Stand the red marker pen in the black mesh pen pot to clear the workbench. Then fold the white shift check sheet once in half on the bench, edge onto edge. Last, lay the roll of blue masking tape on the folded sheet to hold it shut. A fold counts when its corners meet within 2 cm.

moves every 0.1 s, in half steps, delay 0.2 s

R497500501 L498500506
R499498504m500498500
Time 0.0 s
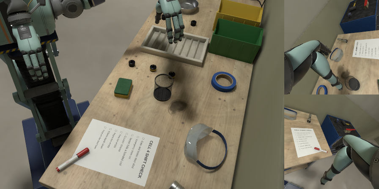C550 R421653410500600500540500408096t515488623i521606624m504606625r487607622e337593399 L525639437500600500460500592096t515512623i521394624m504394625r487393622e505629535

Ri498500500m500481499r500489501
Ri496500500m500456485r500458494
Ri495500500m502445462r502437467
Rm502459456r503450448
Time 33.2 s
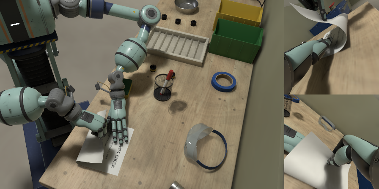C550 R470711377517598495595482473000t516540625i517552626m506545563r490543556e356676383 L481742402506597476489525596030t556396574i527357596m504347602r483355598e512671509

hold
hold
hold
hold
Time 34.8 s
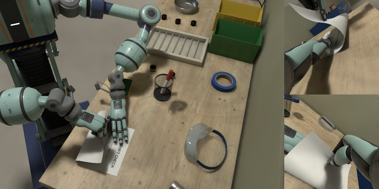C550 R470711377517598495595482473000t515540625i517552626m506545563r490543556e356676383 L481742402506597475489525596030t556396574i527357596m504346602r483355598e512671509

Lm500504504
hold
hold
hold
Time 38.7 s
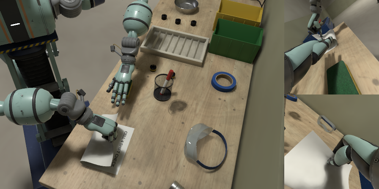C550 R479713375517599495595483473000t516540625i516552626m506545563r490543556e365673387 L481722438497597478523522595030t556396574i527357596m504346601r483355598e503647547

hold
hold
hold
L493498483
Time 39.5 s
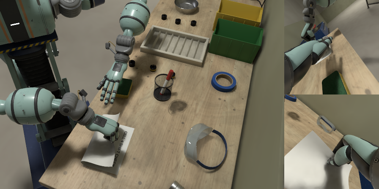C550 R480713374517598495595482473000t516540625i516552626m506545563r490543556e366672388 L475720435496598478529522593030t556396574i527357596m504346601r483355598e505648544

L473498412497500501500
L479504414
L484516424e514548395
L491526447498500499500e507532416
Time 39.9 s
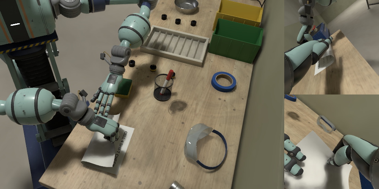C550 R481713374517598495595482473000t516540625i516552626m506545563r490543556e366672388 L470720417495597478530523593030t556396574i527357596m504346601r483355598e511659526

Rt501517494 L499534470e503526444
R496500505t501511496i502489496m500500502r500499502 L501542490
R496506505t500506498i501495498m500499507r500499505e511496505 L499550502
R496510505t500498499i500503499m500499507r500499507e513490504 L499550504
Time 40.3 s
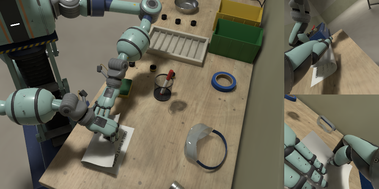C550 R481713374517598495595482473000t516540625i516552626m506545563r490543556e366672388 L468725404495597477530523592030t556396574i527357596m504346601r483355598e513665513

R497508503t499500499i500500499m500500506r500500507e511494505 L497548503
R499502504t499496499i499503499m500500506r500499505e515494507 L497542503
R501494503i499503500m500500502r500499504e519488508 L497534503
R503478503t500494500i499506500m500500502r500499502e521474507 L497524503
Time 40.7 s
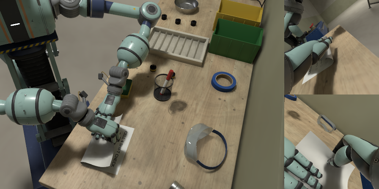C550 R481715374517598495595482473000t515540624i517554625m506544570r490542563e366670387 L468736404495597477530524592030t556396574i527357596m504346601r483355598e512670511

R503468503t500497501i499503501m500500501e519468506 L499516504
R503458503t500495500i499505500e521470507
R497454503t500498500i500502500 L497498503
R470444508t500495500i499505500 L497478503
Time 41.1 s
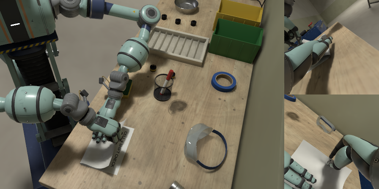C550 R482712374517598495595482473002t515535624i516559625m506544574r490540566e367664387 L468741404495597477530524592030t556396574i527357596m504346601r483355598e512673510

R438438512t501499500i500502500 L499454504
R413450511t500496500i499504500 L506428508
R400472507t500499500i500501500 L517412514
R394490503t500495500i500505500 L537412522
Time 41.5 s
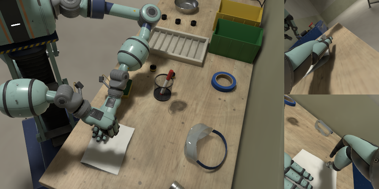C550 R477701375517598495595482473007t515531624i515563625m506544574r490540566e362657383 L469737404495597477530524592030t556396574i527357596m504346601r483355598e512671511

R395498501t500498500i500502500 L556420528
R395502501t500495500i500505500 L566426531
R395502501t500499500i500502500 L565430533
R393502500t500496500i500505500 L552442529
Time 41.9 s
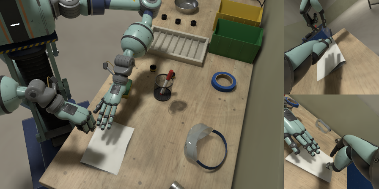C550 R456697375518598495595482473013t515527624i515566625m506544574r490540566e341655375 L476720408495597477530524592030t556396574i527357596m504346601r483355598e513661520

R393502500t500498500i499502500 L536458519
R395502501t500495500i499504500 L520476510
R404500500t501493500i500507500 L507492504500500500500
R437500501t500491500i500509500
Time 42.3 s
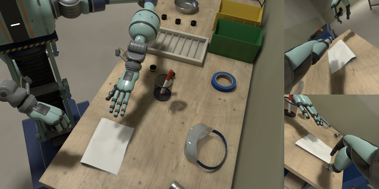C550 R434697375517598495595482473018t515524624i515570625m506544574r490540566e319656373 L488708413495597477530524592030t556396574i527357596m504346601r483355598e511655529

hold
L499500504
R501500503
hold
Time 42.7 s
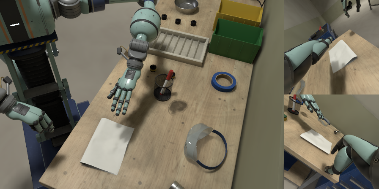C550 R420698374517598495595482473030t515516624i515579625m506544574r490540566e306656375 L489707413495597477530524592030t556396574i527357596m504346601r483355598e511655530

hold
R497498503
hold
hold
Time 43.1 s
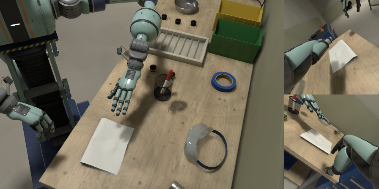C550 R420698374517598495595482473032t515514624i515579625m506544574r490540566e306656375 L489707413495597477530524592030t556396574i527357596m504346601r483355598e511655530

Lr499498497
Lt510507504i499505506m500503503r499498498
Lt522531520i497513514m500510510r500503503
Lt515561538i495528523m500526518r503517515
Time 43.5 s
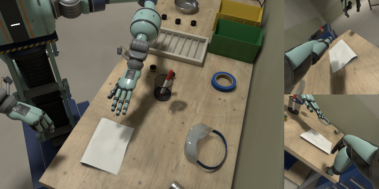C550 R420698374517598495595482473032t515514624i515579625m506544574r490540566e306656375 L489707413495597477530524592030t556396574i527357596m504346601r483355598e511655530

Lt482584545i496527519m500537517r504525519
Lt444586531m500535510r504530518
Lt445559512i499511505r502515508
Lt469528500i499507503r501514505
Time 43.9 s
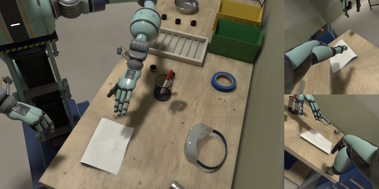C550 R420698374517598495595482473032t515514624i515579625m506544574r490540566e306656375 L489707413495597477530524592070t564468619i522385620m504381624r485375614e511655530

Lt492512497
Lt494504498r501506502
Lt494502499
hold
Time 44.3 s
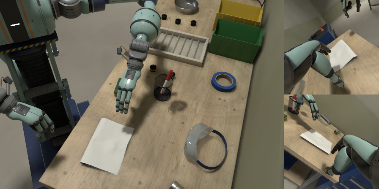C550 R420698374517598495595482473032t515514624i515579625m506544574r490540566e306656375 L489707413495597477530524592096t521510624i521393624m504393625r487392621e511655530

hold
hold
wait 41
L510480509500498500500t500499501i500502501m500501501r500501500
L524458516502494501500t500497501i500504501m500504500r500503500
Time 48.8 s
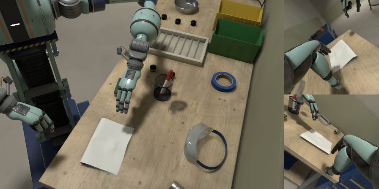C550 R420698374517598495595482473032t515514624i515579625m506544574r490540566e306656375 L489707413495597477530524592096t515512623i521394624m504393625r488393622e511655530

L542434526504490501500i500503501
L553424533504486501500i500503501m500501500r500501500
L567426542504484501500t500497500i500502500m500503500r500503500
L578442547506484502500t500496501i500504501r500506500
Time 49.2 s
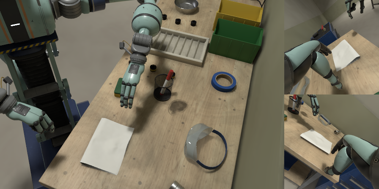C550 R420698374517598495595482473032t515514624i515579625m506544574r490540566e306656375 L494699416496597478527522594096t515510624i521397625m504397625r488396622e510653533

L588462553506484500500t500490502i500506501m500504500r500505500
L594480554506486500500t500497500i500502500r500501500
L598490555504486501500t500497499i500503499m500505500r500502500
L598496555504486501500t500501500i500499500m500502501r500505500
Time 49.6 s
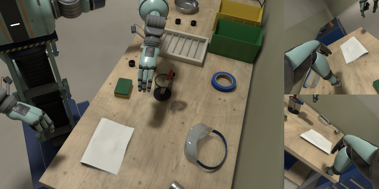C550 R420698374517598495595482473032t515514624i515579625m506544574r490540566e306656375 L510687425497598481515519597089t515505625i521401626m504400625r488401622e506650541

L597500557504484499500t500501500i500499500r500501500
L595500557506484500500t500498500i500503500m500503500r500502500
L595500557506486500500i500503499r500504500
L596498555504486499500t500497500i500503500m500504500
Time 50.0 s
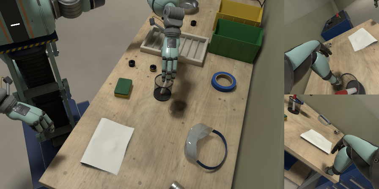C550 R420698374517598495595482473032t515514624i515579625m506544574r490540566e306656375 L532686436498599484505516599085t515503625i521402626m504402626r488404622e504649546

L596498555504486499500t500497500i500504500m499505500r500505500
L596498555506484500500t500496500i500505500m499505500r500505500
L595500557506484500500m500505500r500505500
L597500557504486499500t500497500i500504500m500505500r500505500
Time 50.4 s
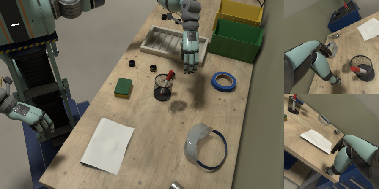C550 R420698374517598495595482473032t515514624i515579625m506544574r490540566e306656375 L552686447500599488494512599077t515499625i521407626m504407626r488408622e504649545

L596502555504486499500t500497500i500505500m500505500
L596508555506484500500t500495500i500505500m500505500r499504500
L589526551506484500500t500497500i500505500m500505500r499504500
L579548548506482500500t500496500i500505500m500505500r500505500
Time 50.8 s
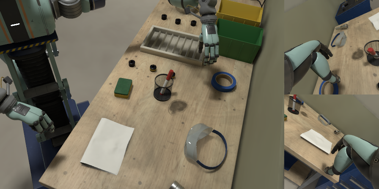C550 R420698374517598495595482473032t515514624i515579625m506544574r490540566e306656375 L573686458500600491484509598067t515495625i521413625m504414625r488414622e507650539

Re509504497 L562574538506482500500t500497500i500505500m500504500r500504500e522518423
L546592529506484500500t500495500i500505500m500504500r500504500e519520431
L533598521507486498500i500504500m500503500r500503500
L526598518507486498500t500496500i500504500m500504500r500503500
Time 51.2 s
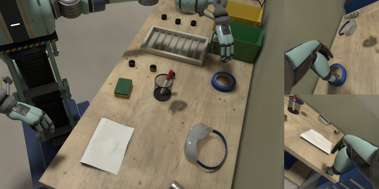C550 R420698374517598495595482473032t515514624i515579625m506544574r490540566e306656375 L591696468499600495472504596056t515491625i521420625m504420625r487420622e511653527

L518582516504488499500t500496500
L511560512502492501500t500496500
L502534507t500498500r500501500
Lt500494499i500504499m500502499
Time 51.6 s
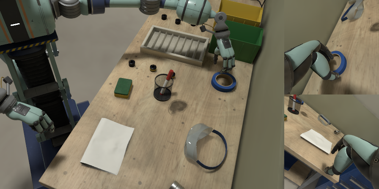C550 R420698374517598495595482473032t515514624i515579625m506544574r490540566e306656375 L598715471499600499463501593046t515486625i520424625m504424625r487423622e513659519

L491498503501498498500t500498500i501500500m500499500
Lt500499500m500499500
L490498505
Li500499500
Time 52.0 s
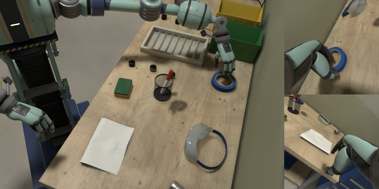C550 R420698374517598495595482473032t515514624i515579625m506544574r490540566e306656375 L599720472499600500461500592040t515481624i521427625m504426625r487424622e513661514

hold
L491504501
L491508503
L491510503
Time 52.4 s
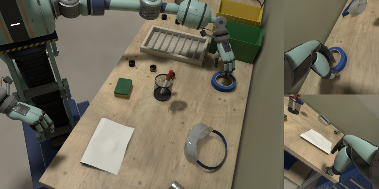C550 R420698374517598495595482473032t515514624i515579625m506544574r490540566e306656375 L599720472500600500461500592042t515481625i521425625m504424625r487424622e513661515

L491510503t500499500i500501500m500501500r500501500
L491512501t500497500r500502500
L489510501t501491499i500504500m500502500
L489510501t500499500i500501500
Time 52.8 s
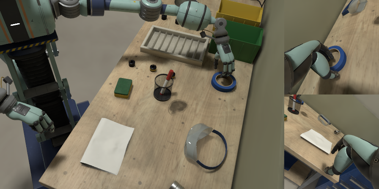C550 R420698374517598495595482473032t515514624i515579625m506544574r490540566e306656375 L599722472500600500461500592042t515481625i521425625m504425625r487424622e513662513

L488510505
hold
hold
L489498503500500500500
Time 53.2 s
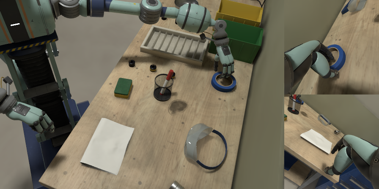C550 R420698374517598495595482473032t515514624i515579625m506544574r490540566e306656375 L599725472499600500461500592036t515478624i521427625m504426625r487426622e513664511

hold
Le501516465
hold
hold
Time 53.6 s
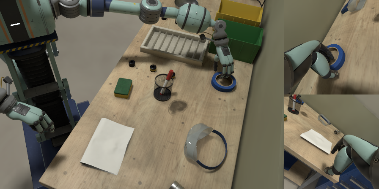C550 R420698374517598495595482473032t515514624i515579625m506544574r490540566e306656375 L599725472499600500461500592038t515479624i521426625m504426625r487426622e513664511

hold
L487496502500500500500
L487496502
Le500508460
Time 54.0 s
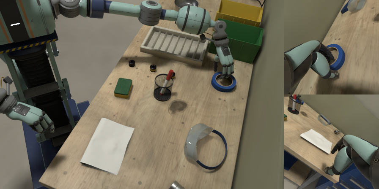C550 R420698374517598495595482473032t515514624i515579625m506544574r490540566e306656375 L599725472499600500461500592038t515479624i521426625m504426625r487426622e513665509

Le500510458
Le499510456
Le500510454
Le500510454
Le500510452
Le500512452
Le500506460
Le500506458
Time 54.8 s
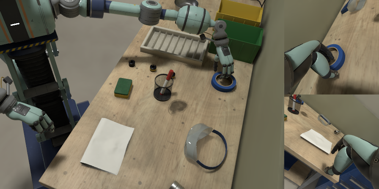C550 R420698374517598495595482473032t515514624i515579625m506544574r490540566e306656375 L599725472499600500461500592038t515479624i521426625m504426625r487426622e513665509

Le501506463
Le501506465
Le501506465
Le501506465
Le501506465
L487500502e501508465
Le499518449
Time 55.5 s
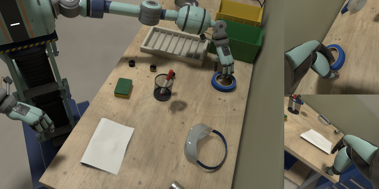C550 R420698374517598495595482473032t515514624i515579625m506544574r490540566e306656375 L599725472499600500461500592038t515479624i521426625m504426625r487426622e513665509

Le498522451
hold
hold
hold
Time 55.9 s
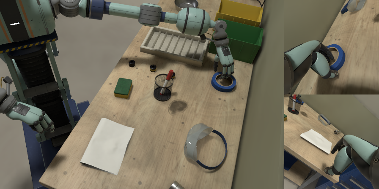C550 R420698374517598495595482473032t515514624i515579625m506544574r490540566e306656375 L599725471500600500461500592038t515479625i521426625m504426625r487426622e513666506

Lt500499500i500501500m500501500r500501500
L481514513t500496500i500504500m500504500r500505500e500522481
L486510506t500495500i500505500m500505500e495520482
L486508504t500498500i500501500m500501500e496518484
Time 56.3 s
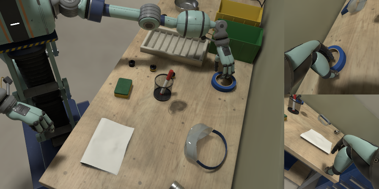C550 R420698374517598495595482473032t515514624i515579625m506544574r490540566e306656375 L600725472500600500461500592038t515479625i521426625m504427625r487426622e513667504

L486508504t501490498i500505499m500502499e495512488
L486506504t501482496i499509498m500505499e495506488
Lt502481494i499511497m500506498e497502489
Lt499507501i500497501m500500501
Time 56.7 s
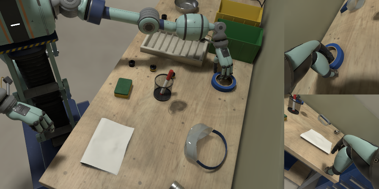C550 R420698374517598495595482473032t515514624i515579625m506544574r490540566e306656375 L599727472499600500461500592029t515474624i521431625m504430625r487431622e512672503

Lt499509502
Lt499507502m500501501
Lm500504500
Lm500505500
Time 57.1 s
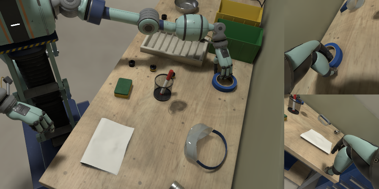C550 R420698374517598495595482473032t515514624i515579625m506544574r490540566e306656375 L599728472499600500461500592023t515471624i521433625m504433625r487430622e512673504

Lm500505500
Lm500505500
Lt501493498i500504499m500501499r500501500
Lt502482495i500510498m500503498r500503499
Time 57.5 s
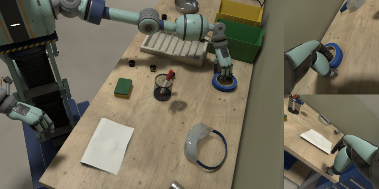C550 R420698374517598495595482473032t515514624i515579625m506544574r490540566e306656375 L599728472499600500461500592024t515473624i521432625m504438625r487431622e512673504

Lt503473491i499515496m500505497r500504499
Lt502476491i499513496m500508497r500504499
Li500513496m501509497
Li500514495
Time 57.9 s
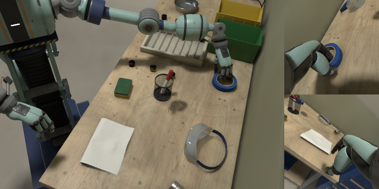C550 R420698374517598495595482473032t515514624i515579625m506544574r490540566e306656375 L599728472499600500461500592014t516466623i521436625m504439625r487433621e512673504

Lm501509496
L489496503t501478491r500503500
hold
L487496502
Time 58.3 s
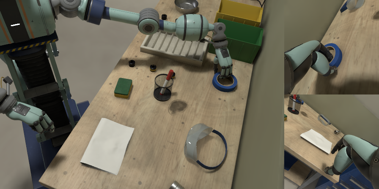C550 R420698374517598495595482473032t515514624i515579625m506544574r490540566e306656375 L599728472499600500461500592013t516466623i521436624m505440625r487434621e512673504

hold
Lt500478491r501504499
hold
hold
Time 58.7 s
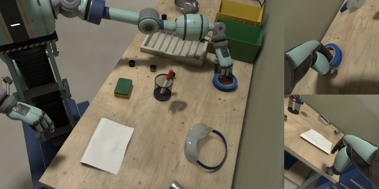C550 R420698374517598495595482473032t515514624i515579625m506544574r490540566e306656375 L599728472499600500461500592013t517466623i520436624m504440625r487435622e512672504

hold
L489476503501500498500
L487450502
L482424498499500497500
L475406492498502499500
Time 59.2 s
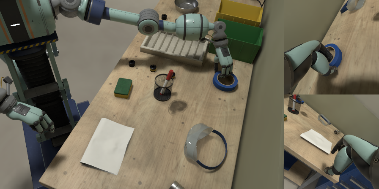C550 R420698374517598495595483473032t515514624i515579625m506544574r490540566e306656375 L599723472500600501461499592013t516466623i520436624m504440625r488435621e511675504

L470398489500506500500
L465396485500508500500
L460400479498508499500
L454406473498510499500
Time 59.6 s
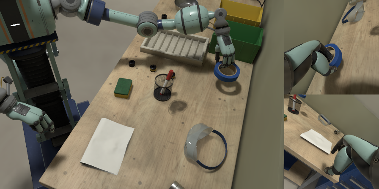C550 R420698374517598495595482473032t515514624i515579625m506544574r490540566e306656375 L595706470501600501463499593013t516466623i520436624m504440625r488435621e511677504

L440422463498510499500
L427444452500510500500
L415472444499510502500
L411488441499510502500t499478491r500503499e480544475
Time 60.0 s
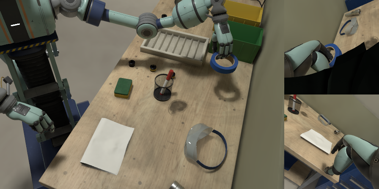C550 R420698374517598495595482473032t515514624i515579625m506544574r490540566e306656375 L585688463502600500469500595013t516466623i520436624m504440625r488435621e511677501

L410498439499510502500e482542498
L408500438499510502500e487532515
L408504438497510501500e490524520
L408502438497508501500e493514521
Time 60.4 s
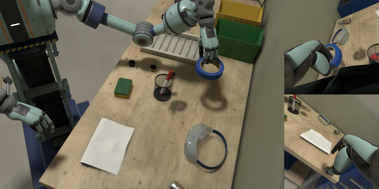C550 R420698374517598495595483473032t515514624i515579625m506544574r490540566e306656375 L567685450502600501476499597013t516466623i520436624m504440625r488435621e507687499

L408502438497508501500e499500523
L410504441499508502500e506490523
L410502441499510504500e508482515
L410504441497510503500e505490489
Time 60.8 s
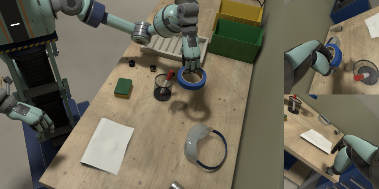C550 R420698374517598495595483473032t515514624i515579625m506544574r490540566e306656375 L548685437502600501482499598013t516466623i520436624m504440625r488435621e505691507

L411502441497508501500e499504462
L410502441497508501500
L410500439497508501500t498478491
L410500441497508501500
